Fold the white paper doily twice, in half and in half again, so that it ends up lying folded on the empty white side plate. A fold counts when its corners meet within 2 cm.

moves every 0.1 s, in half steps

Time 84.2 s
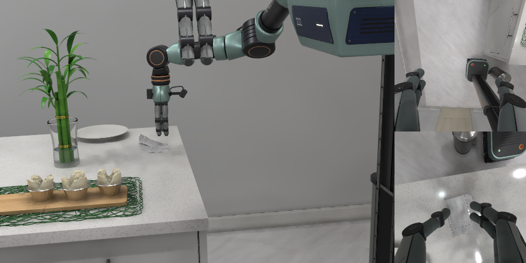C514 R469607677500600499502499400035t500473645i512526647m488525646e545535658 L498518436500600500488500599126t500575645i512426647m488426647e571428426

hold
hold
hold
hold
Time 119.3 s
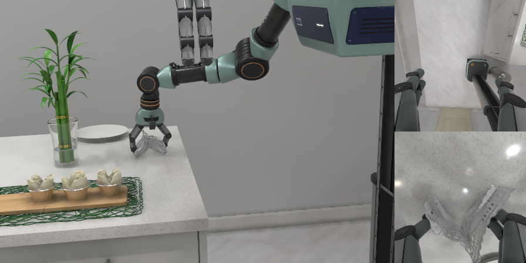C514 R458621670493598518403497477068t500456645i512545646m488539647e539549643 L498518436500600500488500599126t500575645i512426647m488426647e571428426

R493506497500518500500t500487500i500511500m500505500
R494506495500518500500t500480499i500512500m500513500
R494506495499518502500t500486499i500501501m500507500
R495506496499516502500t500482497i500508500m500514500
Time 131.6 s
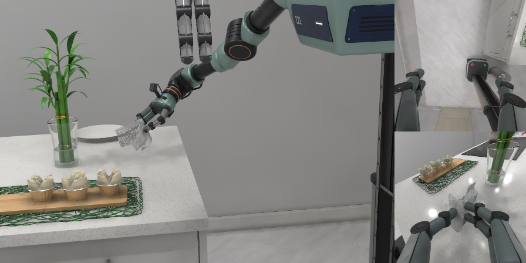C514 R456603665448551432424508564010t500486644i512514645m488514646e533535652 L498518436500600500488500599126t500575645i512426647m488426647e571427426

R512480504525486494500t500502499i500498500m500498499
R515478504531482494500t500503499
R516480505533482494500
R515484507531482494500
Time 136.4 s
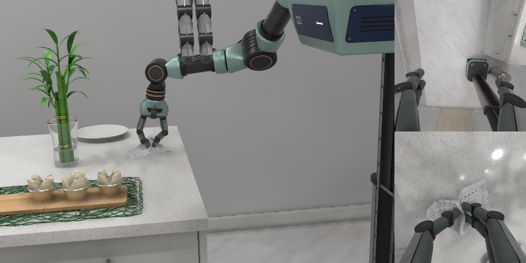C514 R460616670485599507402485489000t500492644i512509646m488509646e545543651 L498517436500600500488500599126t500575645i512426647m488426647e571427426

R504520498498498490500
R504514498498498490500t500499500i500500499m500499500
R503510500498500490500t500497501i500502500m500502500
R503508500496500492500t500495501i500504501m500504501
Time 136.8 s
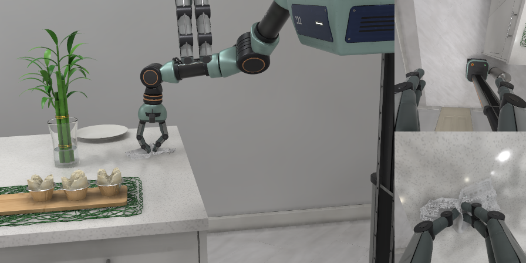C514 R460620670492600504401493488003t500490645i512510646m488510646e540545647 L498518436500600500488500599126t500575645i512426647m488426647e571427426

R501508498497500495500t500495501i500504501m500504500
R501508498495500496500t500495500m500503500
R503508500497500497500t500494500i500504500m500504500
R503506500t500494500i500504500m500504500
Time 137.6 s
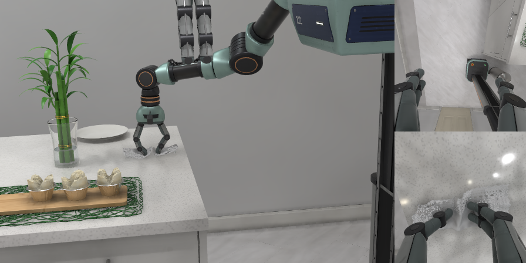C514 R460622669497600501401497488028t500477644i512521646m488523646e535545645 L498518436500600500488500599126t500575645i512426647m488426647e571427426

Ri500511500m500505500
R506504499501500498500t500481500i500517499m500508500
Rm500504500
Rt500480499i500518499m500511500
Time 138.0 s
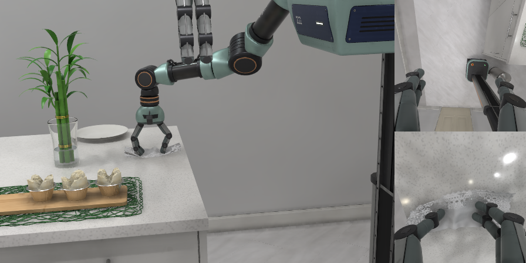C514 R460622669498600502401498488054t500462644i512537645m488530646e534545644 L498518436500600500488500599126t500575645i512426647m488426647e571427426

Rm500510501
R504502501t500482499i500516499m500517500
Rt500486500m500516500
Rt500490500i500507500m500517500
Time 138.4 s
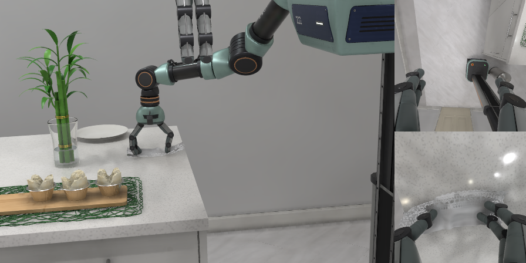C514 R460622670498600502401498488083t500447644i512552645m488542646e535545644 L498518436500600500488500599126t500575645i512426647m488426647e571427426

R503502500498500499500t500496501i500502501m500504500
Rt500506501i500494501m500495500
Rt500508501i500493501m500492500
Rt500508501i500494501m500493500
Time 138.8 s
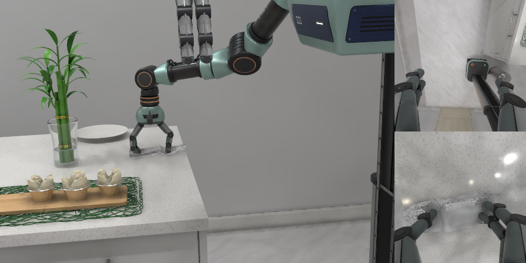C514 R460622670499600501401499488078t500449645i512548646m488540646e534545644 L498518436500600500488500599126t500575645i512426647m488426647e571427426

Ri500496501
hold
hold
R501508498500500500500
R500512500501500498500
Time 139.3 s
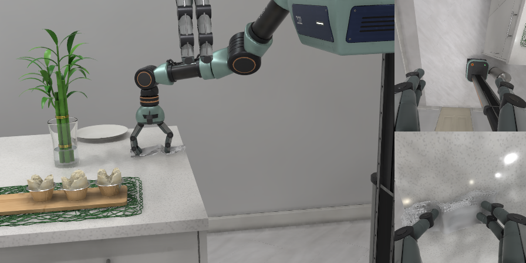C514 R460622670499600501401499488073t500451645i512546646m488538646e533545644 L498518436500600500488500599126t500575645i512426647m488426647e571427426

R496514499m500501500
R491516498500500497500t500501500i500502500m500507500
R484516497t500499501i500505501m500512501
R477518497t500501500i500504501
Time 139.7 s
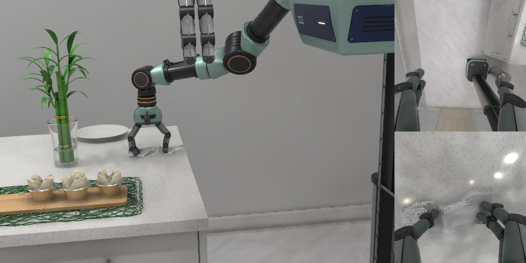C514 R458622669500600501401500488075t500450645i512546646m488539646e529544641 L499518435500600500488500599126t500575645i512426647m488426647e571427426

R474518497t500496500i500507501m500517501
R477518497t500497500i500507501m500518500
R488518496t500497500m500518500
Rt500498500m500517499
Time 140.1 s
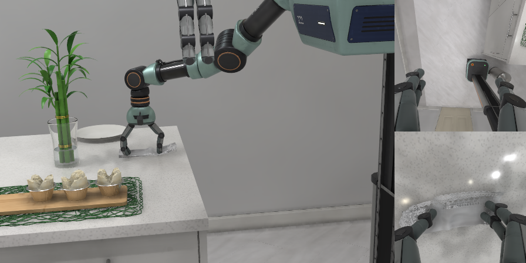C514 R453622669499600502401500488085t500447645i512554647m488547647e523542638 L499518435500600500488500599126t500575645i512426647m488426647e571427426

Rm500517499
Rm500517499
R503518500i500499500
R503510500t500497500i500498500m500516498
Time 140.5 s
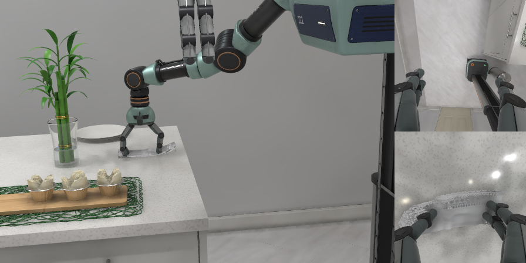C514 R453622669499600502401500488088t500448645i512556647m488550647e523542638 L499518435500600500488500599126t500575645i512426647m488426647e571427426

R503492500i500497500m500516498
R507472501500504497500t500501500i500495500m500503499
R515448504500516500500i500495500m500495500
R535442505499524502500t500505500i500495500m500486501
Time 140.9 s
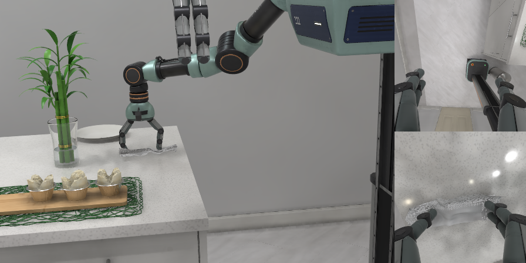C514 R453617669501600502400501493089t500448645i512552646m488557646e527543642 L497518436500600500488500599126t500575645i512426647m488426647e571427426

R553452504497528500500i500495500m500493501
R565468506497528500500t500507500i500495500m500488500
R568484508497528500500i500495500m500494500
R556494507497524500500i500495500m500495500
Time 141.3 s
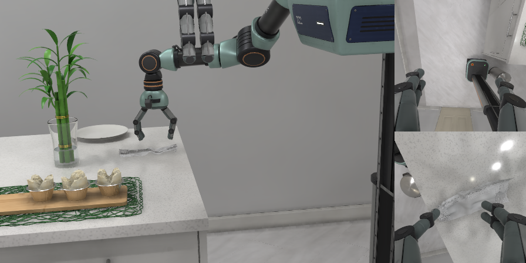C514 R466610670500600501401500514074t500455645i512546646m488545646e543540653 L499517436500600500488500599126t500575645i512426647m488426647e571428426

R532498502t500499500i500496500m500497500
Rt500499500
R501498498i500499500m500499500
Rt500502500
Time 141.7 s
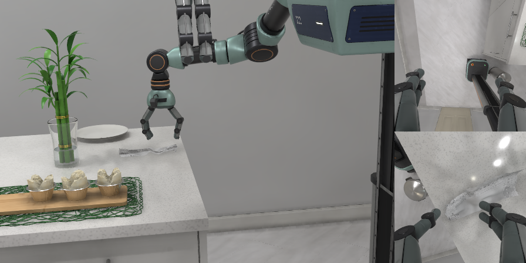C514 R469610670500600500402500519071t500455645i512543646m488543646e547538656 L498517436500600500488500599126t500575645i512426647m488426647e571427426

R497500497500496500500t500506500i500495500m500495500
R482506491499484502500t500510500
R467510484500472503500t500510500i500489500m500489500
R461510481502468504500t500512500i500488500m500488500
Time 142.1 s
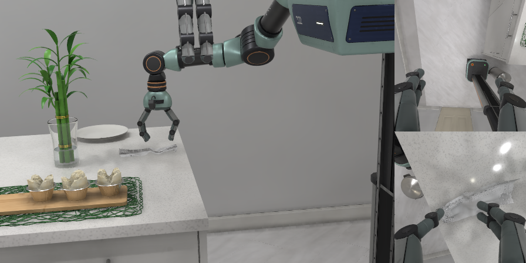C514 R465611669499600499400499508057t500463645i512537647m488538646e543541652 L498517436500600500488500599126t500575645i512426647m488426647e571427426

R461510481502468504500t500512500i500488500m500488500
R459512480500468503500t500512500i500488500m500488500
R467516484501474498500t500512500i500488500m500488500
R481528492503484487500t500501500i500499500m500499500
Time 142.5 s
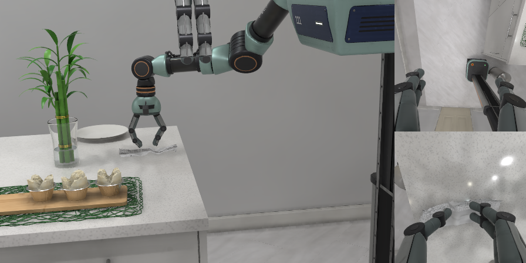C514 R457614665498600499401498486028t500477645i512523647m488523646e534544645 L498518436500600500488500599126t500575645i512426647m488426647e571427426

R494536498506494477500t500501500i500499500m500499500
R497532497506500474500t500503500i500496500m500496500
R500522497505500481500t500503500i500498500m500498500
R504510498501500498500t500501500i500498500
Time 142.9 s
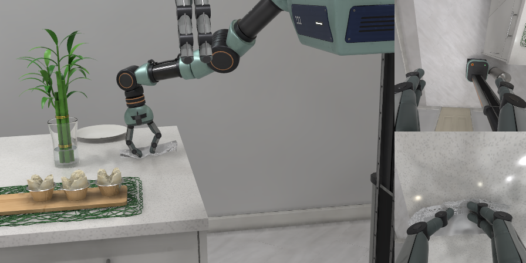C514 R456621665514599502402514484023t500480645i512520647m488521647e518541635 L498517436500600500488500599126t500575645i512426647m488426647e571427426

R513504500500500510500t500495500i500504500m500504500
R519504502498502512500t500494500i500506500m500505501
R519502505t500493500i500509500m500508501
R515502504497500503500t500494500i500509500m500509501
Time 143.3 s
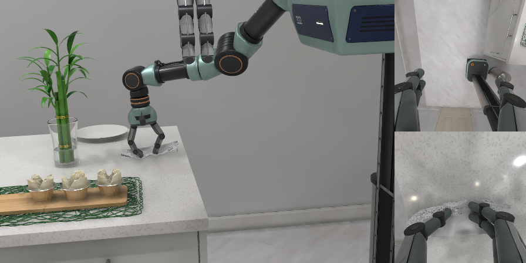C514 R458621665509600502402509484032t500475646i512524646m488524646e525544638 L499517436500600500488500599126t500575645i512426647m488426647e571428426

R512504502t500495500i500508500m500510500
R512504502500500503500t500495500m500511500
R513502500t500494500i500506501m500512501
R514502501499502502500t500494500i500508501m500513501
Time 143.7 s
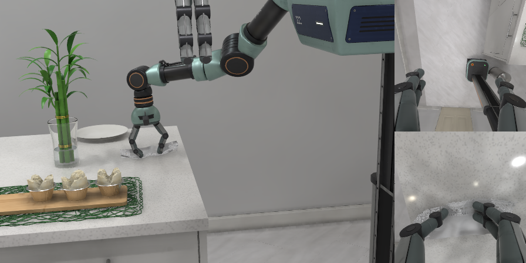C514 R459621665507600502402507483046t500468646i512531646m488532646e529545640 L498518435500600500488500599126t500575645i512426647m488426647e571427426

R512502502i500507501m500511501
Rt500497500i500506500m500509500
R504504501500500500500
hold
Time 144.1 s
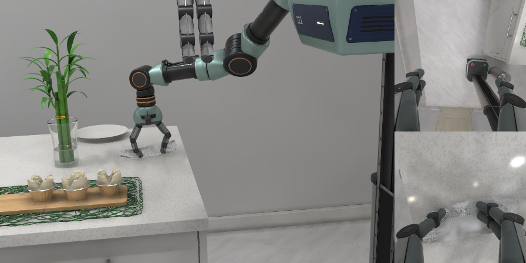C514 R460621666506600501402506484056t500464646i512537646m488539646e531545641 L499517436500600500488500599126t500575645i512426647m488426647e571427426

Rt500501500i500500501m500502501
Rm500499501
Ri500499501
Rt500501500i500499500m500499500
Ri500499500
R506498499t500501500m500499500
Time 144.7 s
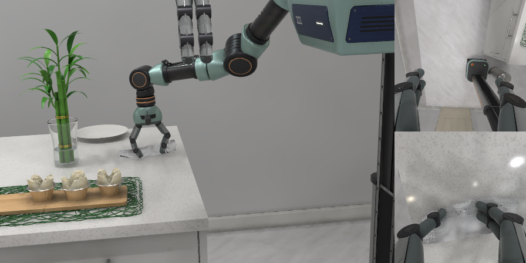C514 R460621665505600501402505483054t500466646i512536647m488538646e531545641 L498518436500600500488500599126t500575645i512426647m488426647e571427426

R506486499t500501500i500499500
R502476504501502496500
R498474512502502488500t500501500i500499500
R495482516503500487500m500499500
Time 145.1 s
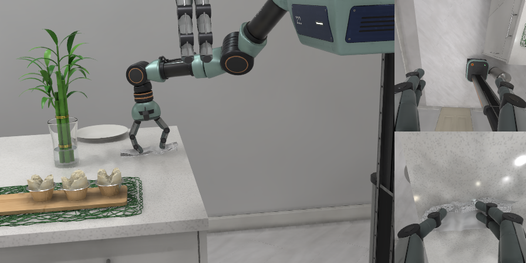C514 R460617667511599501402511484053t500466646i512535647m488537646e529544641 L498517436500600500488500599126t500575645i512426647m488426647e571427426

R495496516502500491500t500501500i500499500
R504498495499500502500t500505500i500494500m500494500
Rt500505500i500489500m500488500
R508496496500500503500t500505500i500494500m500488500
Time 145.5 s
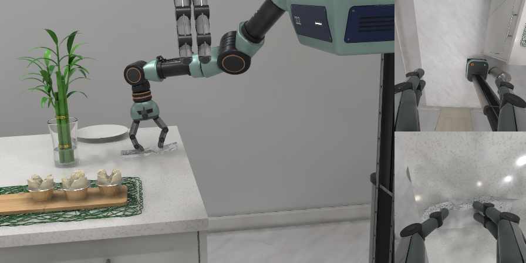C514 R460617667511599501402512484044t500470646i512531647m488532646e527543641 L498518436500600500488500599126t500575645i512426647m488426647e571427426

Rt500505500i500495500m500495500
Rt500501500i500499500m500501500
R500500497t500502500i500498500m500501500
R499500502i500499500
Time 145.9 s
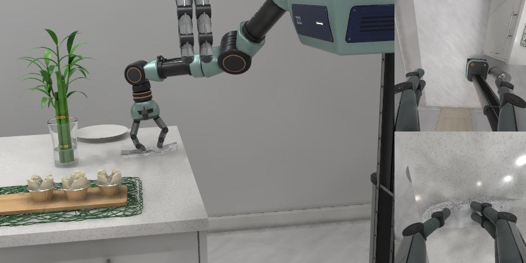C514 R460617667511599501402511484036t500474646i512526647m488528646e527543641 L498517436500600500488500599126t500575645i512426647m488426647e571427426

R496504512503500497500
R493508518501500496500t500501500i500499500m500499500
R495514509t500501500
R502516501501500498500
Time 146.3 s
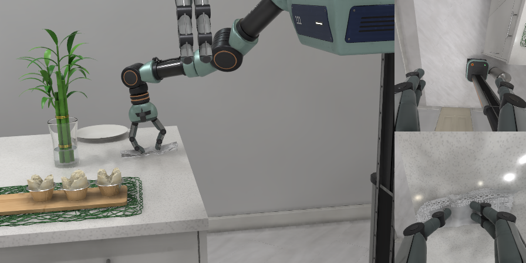C514 R459620670514599502402514484034t500475646i512525647m488527646e522541638 L498518436500600500488500599126t500575645i512426647m488426647e571427426

R504514498i500499500m500497500
R503508500
hold
R506506499m500499501
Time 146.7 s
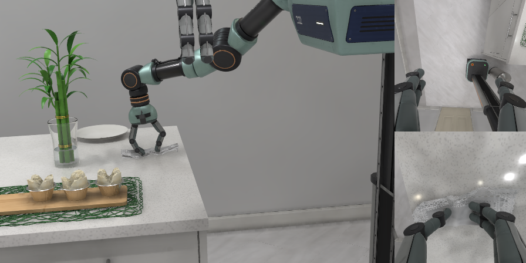C514 R458621670513599502402513484031t500475646i512523646m488524646e520541637 L498518435500600500488500599126t500575645i512426647m488426647e571427426

hold
hold
R507494501501506493500t500498500i500504501m500503501
R509484502503514484500t500496500i500507501m500506501
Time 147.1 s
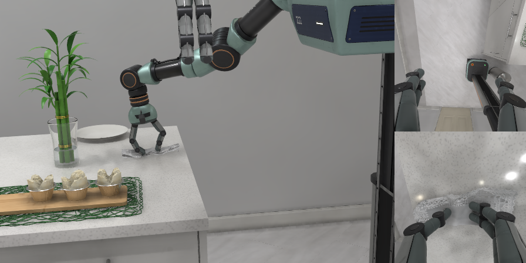C514 R459620670516599502402516487033t500474646i512525647m488525647e520540637 L498518436500600500488500599126t500575645i512426647m488426647e571427426

R509480502502516481500t500491500i500512501m500512501
R510482500501514483500t500492500i500508500m500508500
R514486501501512483500t500499500i500500499m500501500
R514488499501508486500t500494500i500505500m500505500e444436480
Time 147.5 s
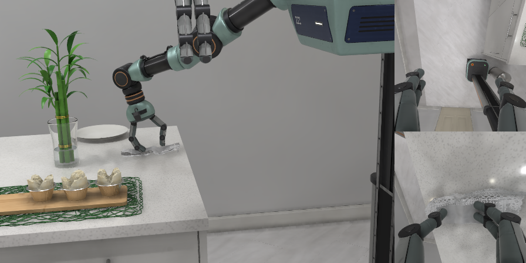C514 R461618671529596501404529497047t500468646i512532647m488532647e508531634 L498517436500600500488500599126t500575645i512426647m488426647e571427426

Rt500493500i500506500m500506500e470464489
hold
hold
hold
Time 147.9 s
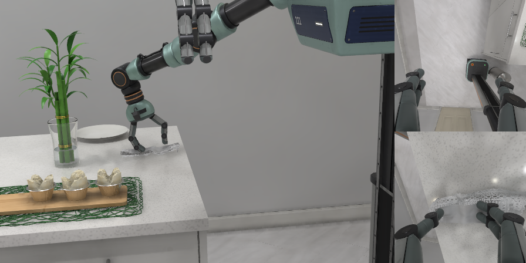C514 R461617670531595501405531498060t500461646i512538647m488538647e505527633 L498517436500600500488500599126t500575645i512426647m488426647e571428426

hold
R510502503500502503500t500499500i500502500m500502500e534536509
R520506501501502506500t500497500i500503500m500503500e566570523
R528512500500502510500
